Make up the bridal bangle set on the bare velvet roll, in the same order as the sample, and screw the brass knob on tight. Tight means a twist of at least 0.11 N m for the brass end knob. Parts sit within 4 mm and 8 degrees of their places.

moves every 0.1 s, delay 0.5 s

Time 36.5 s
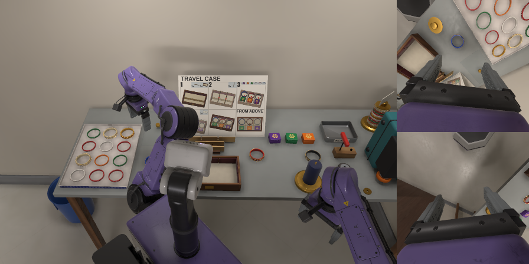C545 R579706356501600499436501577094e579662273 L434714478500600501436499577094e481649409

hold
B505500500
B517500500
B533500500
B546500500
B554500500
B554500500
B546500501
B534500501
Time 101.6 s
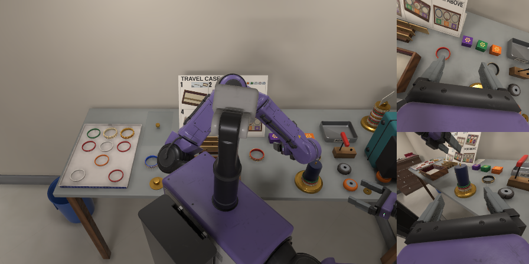C545 R640744412430520568570501572094e627701316 L577733464491567573599499513080e518648450

L438508531497481500500e462498518
L436510526497480499500e460498517
L435511517497478497500e458498514
L434510509497477496500e456497511
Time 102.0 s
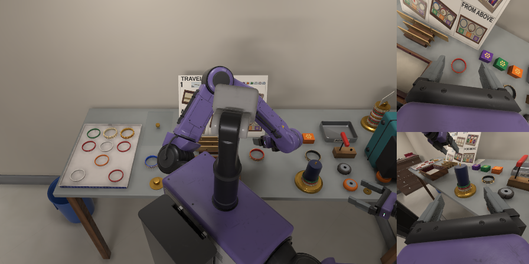C545 R640744412430520568570501572094e627701316 L557737476477569568594499534080e507647457

L433508503497477496500e452497508
L432506501497477496500e447498506
L431505501497477495500
L431504501496476495500
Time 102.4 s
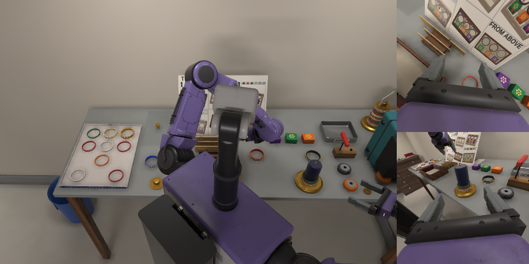C545 R640744412430520568570501572094e627701316 L536740485464572559584498554080e493646463

L430504502496477495500
L432505502496477496500
L439505501496480497500e475477472
L448504501497482498500e517452456
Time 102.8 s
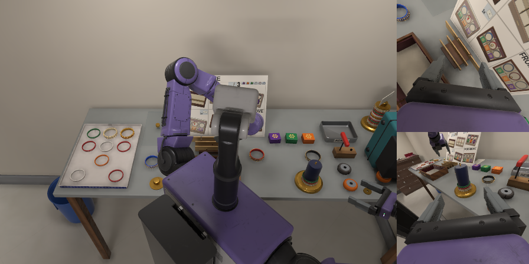C545 R640744412430520568570501572094e627701316 L514742486454577545567496574080e475645465

L453501502498483498500e542444449
L451499503498482497500e544455452
L445499503498480495500e534470461
L439501502498479493500e522481471
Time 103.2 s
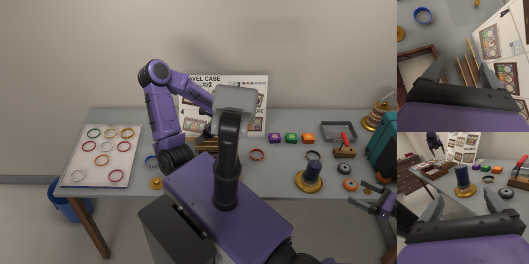C545 R640744413430521568570501572094e627701316 L491744486450582529546497589080e455645461

L437503500499478492500e512489481
L440505491500479491500e509492485
L444505483502480490500e508493486
L449505475503480490500e507493486
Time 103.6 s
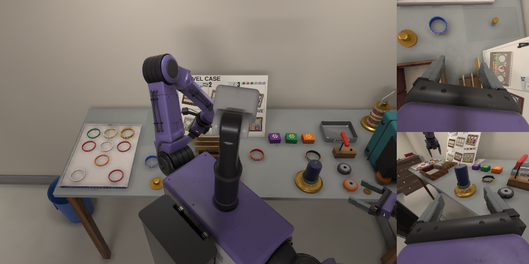C545 R640744412430520568570501571094e627701316 L475744487448584515526499596080e468629446

L452505473504480489500e504495488
L453506472504480489500e499497493
L452508473505481489500e494500498
L452509471504481489500e490502503
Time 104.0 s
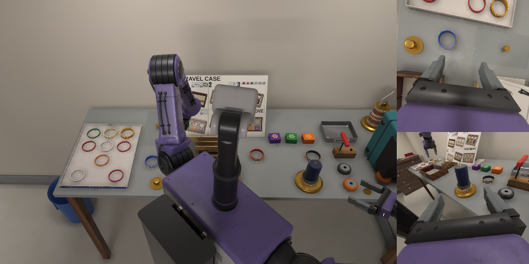C545 R640744413430521568570501572094e627701316 L454746485455589503501498600080e472625439

L452509470504481488500e486504507
L452508470504481488500e483506510
L451507471504481489500e480508512
L451506472504481489500e478511515
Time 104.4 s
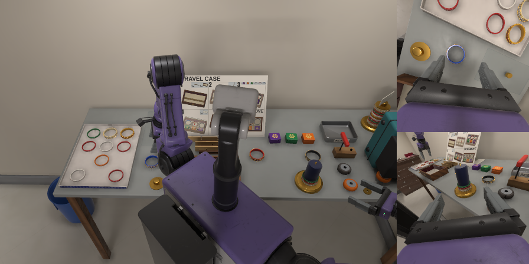C545 R640744412430520568570501572094e627701316 L440748476466594498480495598080e472624437

L452506473504481489500e475514518
L454513475504482489500e470521524
L457523478504484490500e464529530
L468532484503489493500e466532530
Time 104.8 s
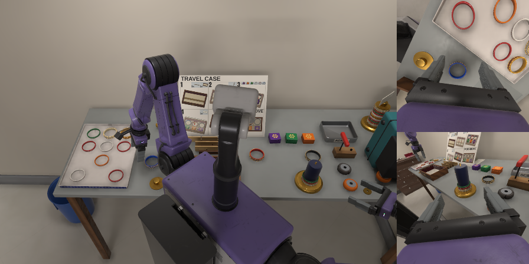C545 R640744412430520568570501572094e627701316 L422751465483598497455495589080e465626439

L481536491e472530525
L493531496e481522517
L500522498e489515511
L501512500e495507505
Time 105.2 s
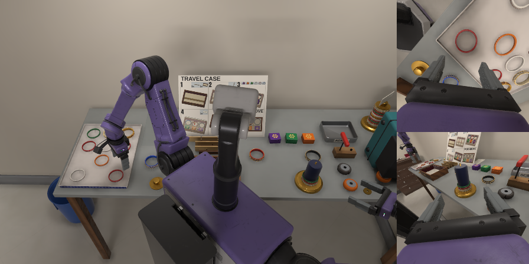C545 R640744412430520568570501572094e627701316 L408754457495600499438498578080e458629443

Le498503502
hold
hold
hold
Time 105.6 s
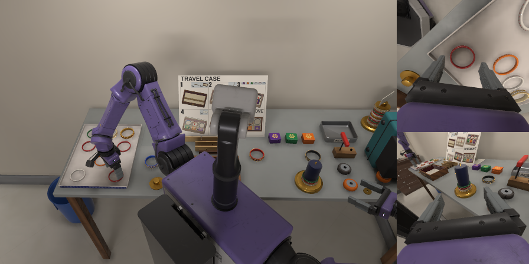C545 R640744413430521568570501572094e627701316 L401765454500600501432500574080e448639452

L500501500
L500502500e501503504
L500505500e501506507
L500507500e500507508
L500509500e498508507
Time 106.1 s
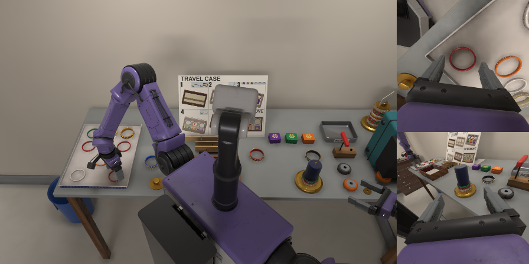C545 R640744412430521568570501572094e627701316 L401767454500600501432499574080e446641454

L500509499e498508507
L499507499e499507506
L499505499e500506505
hold
hold
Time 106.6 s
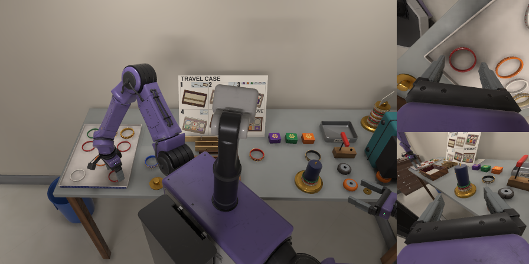C545 R640744412430521568570501572094e627701316 L401769454500600501432499574080e446644456

hold
L500500500500499500497
L500500500500499500496
hold
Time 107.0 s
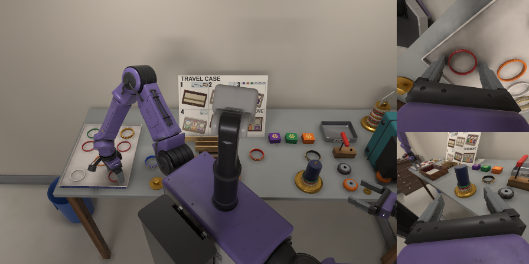C545 R640744412430521568570501572094e627701316 L401772454500600501432499574080e446646458

L500500500500500500497
hold
L500500500500500500497
hold
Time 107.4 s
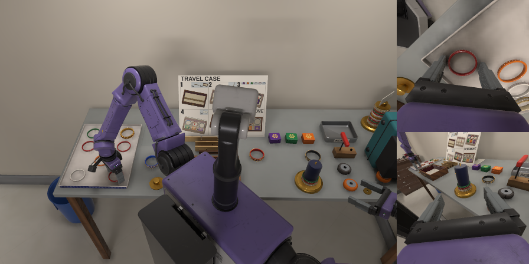C545 R640744412430521568570501572094e627701316 L401772454500600501432499573076e446646458

L500500500500500500497
hold
L500500500500500500497
hold
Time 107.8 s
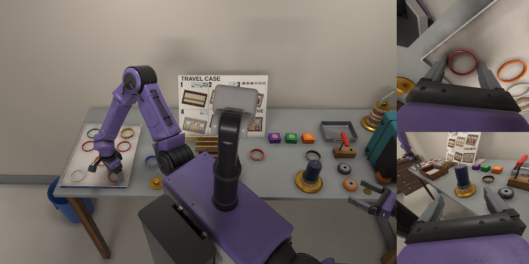C545 R640744412430521568570501572094e627701316 L401772454500600501432499573070e446646458

hold
hold
hold
L500496500
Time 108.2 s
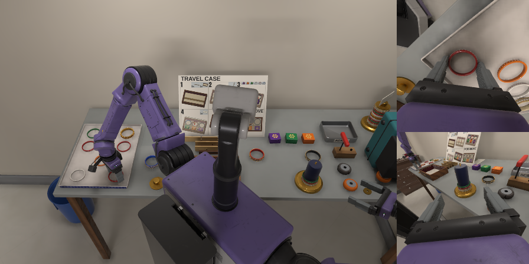C545 R640744412430521568570501572094e627701316 L401772454500600501432499573066e446646458

L500491500e509498504
L500483499e517496506
L500475498e525495508
L500463499500501500500e535493508
L503455502500502500500e543491507
L516456508500506500500e548487502
L531465514500511500500e551484495
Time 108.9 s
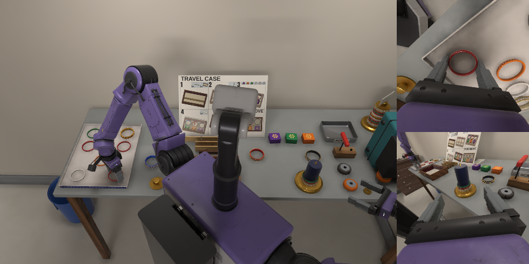C545 R640744412430521568570501572094e627701316 L401770454500600501432499573066e447645458

L546477521500515499500e552484490
L554487525499518499500
L559492528499519499500
L560493528500519500500
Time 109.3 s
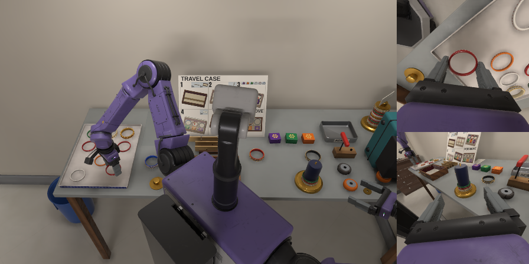C545 R640744412430521568570501572094e627701316 L401758454499600501433499574066e458643461

L560493528500519500500e548491478
L559493527500519499500e546494477
L560493526500519499500e543497476
L561492526500519499500e536494471
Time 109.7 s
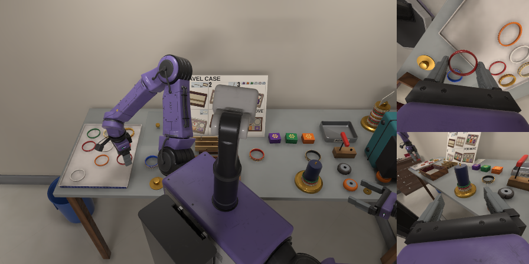C545 R640744412430521568570501571094e627701316 L419749462499600500449499586066e480637457

L560491526500519499500e532494469
L560490527500519499500e528496470
L560491527500519499500e527500473
L562491527501519499500e525502475
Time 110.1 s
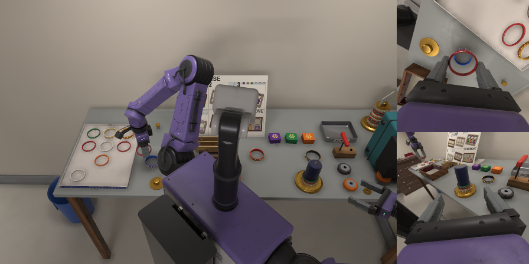C545 R640744412430521568570501571094e627701316 L436747470499600501466499594066e493635452

L562492527500519499500e522503478
L561491526501519499500e519503480
L561490517500518499500e516501477
L562489506500517499500e508495471
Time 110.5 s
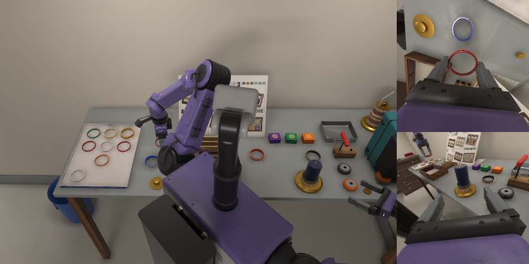C545 R640744412430521568570501572094e627701316 L459744480499600500491500600066e508634440

L562490493500515499500e500489466
L562491485501514499500e491484465
L560492479501514499500e484482467
L559492477500514499500e480482472
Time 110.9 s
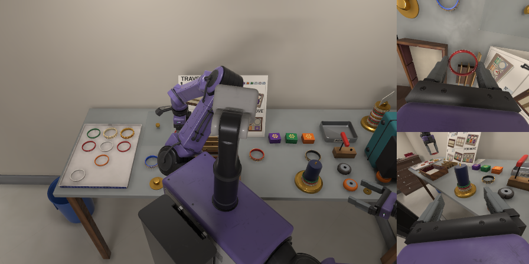C545 R640744413430521568570501571094e627701316 L479741489499600500513500599066e516635432

L559491476500514499500e477483477
L559490476500513499500e476485483
L559492477500513499500e477487491
L559494477500513499500e481491499
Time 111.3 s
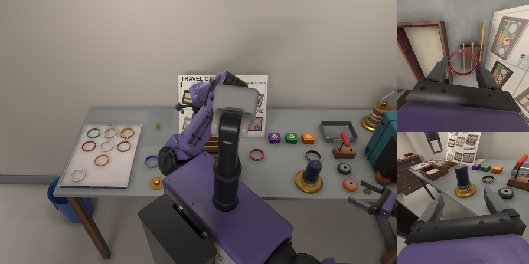C545 R640744412430520568570501572094e627701316 L498739486499600501527500596066e516633424

L560494477500513498500e487494503
L562493478500513498500e491496507
L563492477500513498500e496498509
L563493476500514499500e500501512
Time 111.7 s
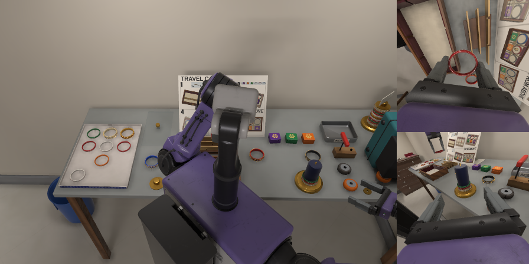C545 R640744412430520568570501572094e627701316 L517736477499600501542500591066e510627415

L563492476500513499500e506504510
L564491476500513499500e509507511
L562492476500513499500e512508514
L561493476500513499500e515510515
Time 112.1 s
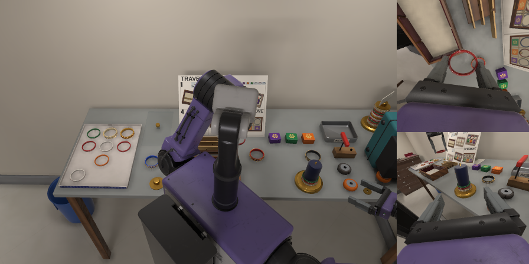C545 R640744412430521568570501572094e627701316 L540734469499600501557500582066e505625415

L560495476500513499500e518513516
L561496475500513499500e522517515
L561496476499513499500e524520516
L561494476499513499500e526523514
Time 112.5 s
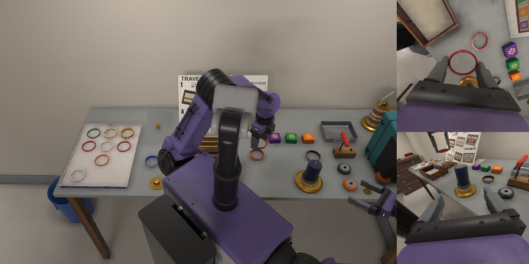C545 R640744412430521568570501571094e627701316 L561732461499600501569500572066e508627419

L560494477500513499500e529526510
L558496477500513499500e530530510
L554503478500512499500e530534510
L548510482500510499500e529537512
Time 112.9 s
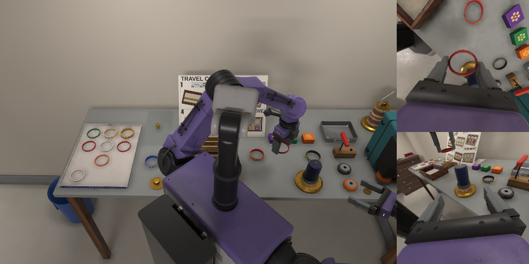C545 R640744412430521568570501571094e627701316 L579731454499600501579500562066e513631422

L533520488500507499500e523531510
L518526494e514523510
L506525497e507514509
L501518498e503509507
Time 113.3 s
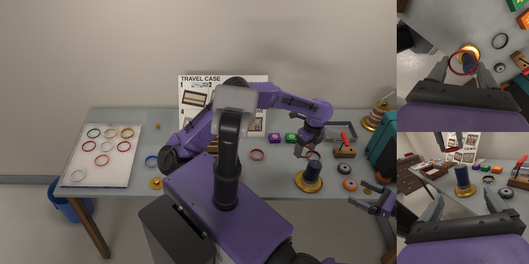C545 R640744412430521568570501571094e627701316 L601729445499600500588500548066e526642428

L500510499e501504504
L500504499e500501502
hold
hold
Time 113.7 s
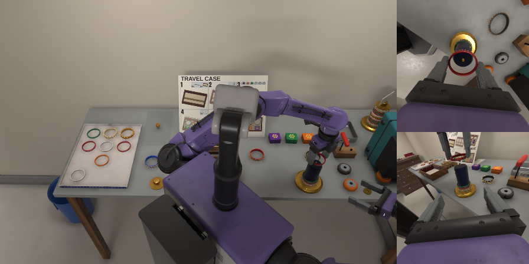C545 R640744412430521568570501571094e627701316 L610737442500600500591500542066e532652431

hold
L500501500
L500502500
L500504499
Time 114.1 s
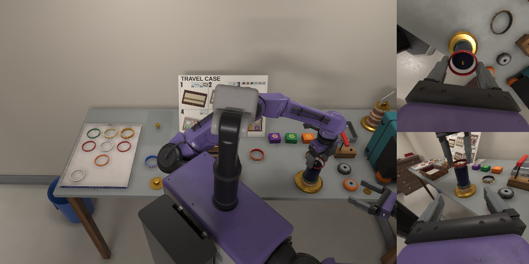C545 R640744412430521568570501572094e627701316 L610739441500600500591500542066e533653432

L499507499
L499510499
L499513500
L500515500
L499516501
L499517501
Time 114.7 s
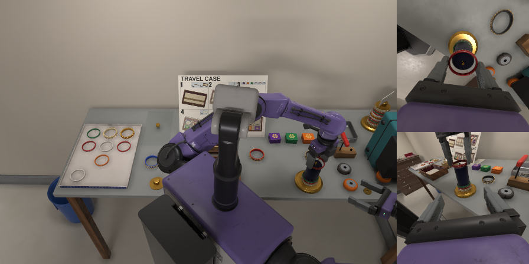C545 R640744412430521568570501572094e627701316 L610740441500600500591500542066e533653432

L499517501
L500516500
L501516500
L501516500
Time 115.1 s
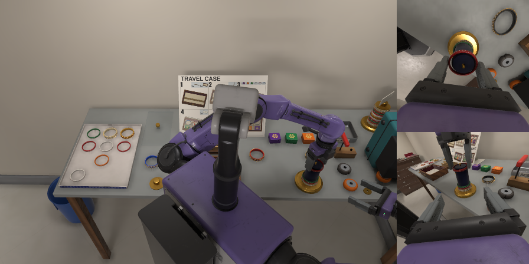C545 R640744412430521568570501572094e627701316 L610745441500600500591500542066e534655433

L501516501
L500515501
L500514501e502509505
L499512500e501508507
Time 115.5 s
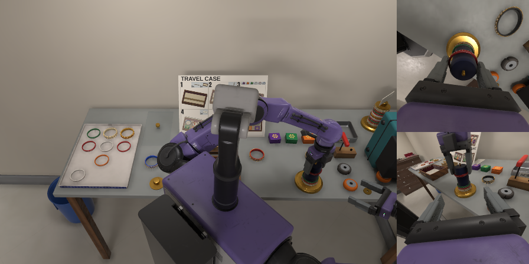C545 R640744412430521568570501572094e627701316 L610750441500600500591500542066e535658433

L499510499e499506507
L499506500
L499504500
hold
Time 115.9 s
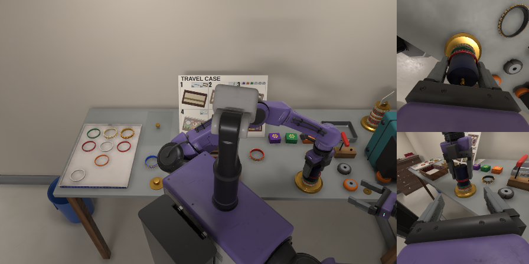C545 R640744412430521568570501572094e627701316 L610756441500600500591500542066e537661434

hold
hold
L500501500
L500502500
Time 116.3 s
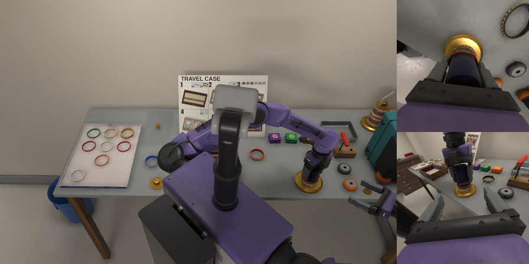C545 R640744412430521568570501572094e627701316 L610759441500600500591500542066e537663435

hold
L500501500500500500515
hold
hold
hold
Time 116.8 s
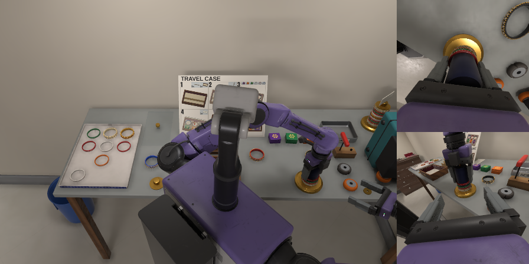C545 R640744412430521568570501572094e627701316 L610760441500600500591500542066e537663435

hold
hold
L500495501
L500489501
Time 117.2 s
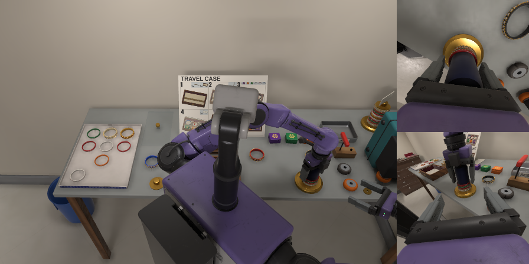C545 R640744412430521568570501572094e627701316 L610760441500600500591500542081e537663435

L500478500
L500467498
L501453498
L498443499
L489443503500498500500
L477451507500495500500
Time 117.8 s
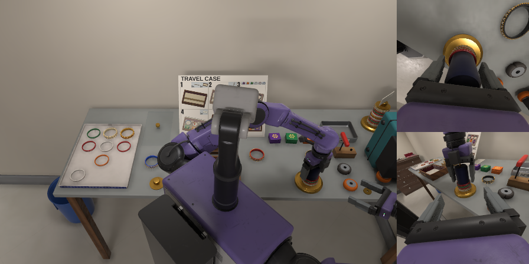C545 R640744412430521568570501572094e627701316 L610757442500600500591500542081e536662435

L461470514500491500500
L447488519500489500500
L438501523499487501500
L435505524499487501500
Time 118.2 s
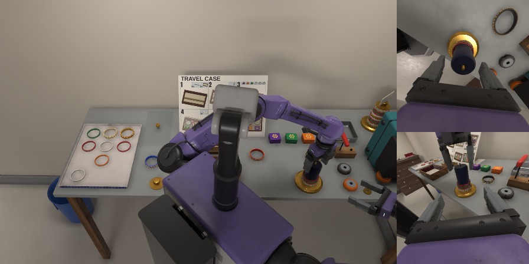C545 R640744412430520568570501572094e627701316 L610742441501600501591499542081e533656434

L436506525499486501500
L437505525500486501500
L437507525500486501500
L436508525500486501500
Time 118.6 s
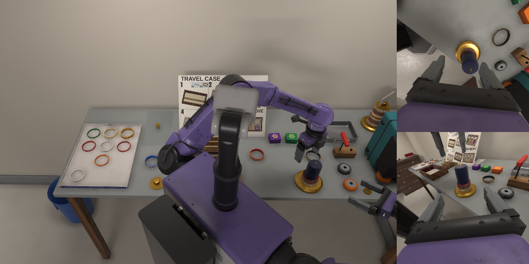C545 R640744412430520568570501572094e627701316 L594732447501600501585498553081e519640437

L435509524500486501500
L434508524500486501500
L435507523500487501500
L436507524500487501500
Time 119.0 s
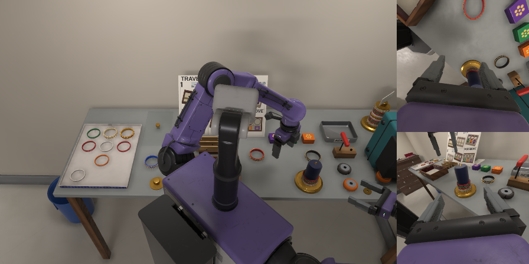C545 R640744412430520568570501572094e627701316 L573734455501600501575499566081e504632439

L437508524500486501500
L436508524500486501500
L436509523500486501500e471495493
L436508523500487501500e496490477
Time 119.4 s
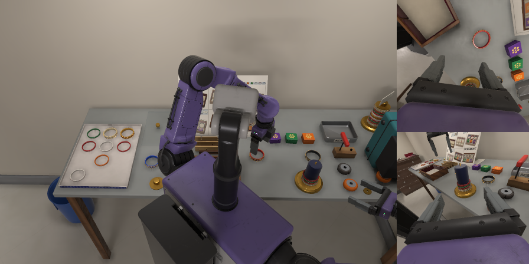C545 R640744412430520568570501572094e627701316 L551737463501600501564499577081e490627441

L438507524500487501500e514489470
L439505525501486501500e518491474
L440504525501486501500e510496486
L439505525501486500500e504499496
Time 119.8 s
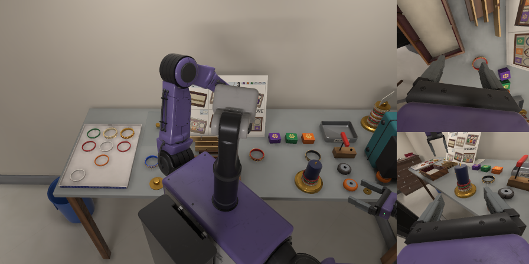C545 R640744412430520568570501572094e627701316 L530739471501600501551499586081e478625440

L438505523500486500500e504500501
L436505521500486501500e507502504
L435505515500486501500e508502505
L434505508501486501500e508503505
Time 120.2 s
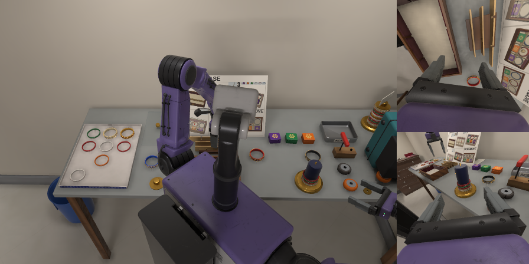C545 R640744412430520568570501572094e627701316 L509741479500600500537500593081e481622432

L433505499501486501500e508502504
L433504491501486501500e508502504
L432504485500486502500e507503507
L432505482500486502500e504505511
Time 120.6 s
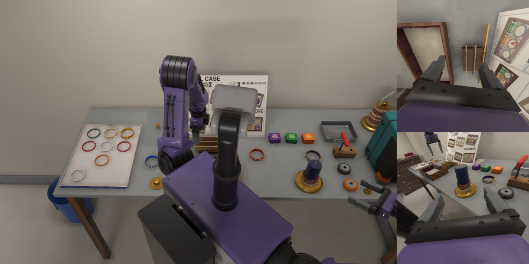C545 R640744412430521568570501572094e627701316 L488743486501600500521500598081e481623433

L433505481500486501500e502507516
L433504481500486501500e501509521
L434503483500486501500e499512526
L434503484500486502500e495515530
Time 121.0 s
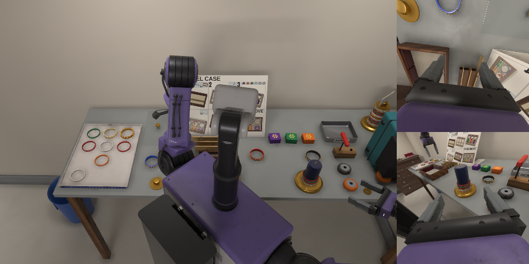C545 R640744412430521568570501572094e627701316 L469745485501600500507499600081e482623434

L433503484500486502500e484515528
L432504482500486502500e475516527
L432505481500486501500e469518527
L432506482500487501500e465519525
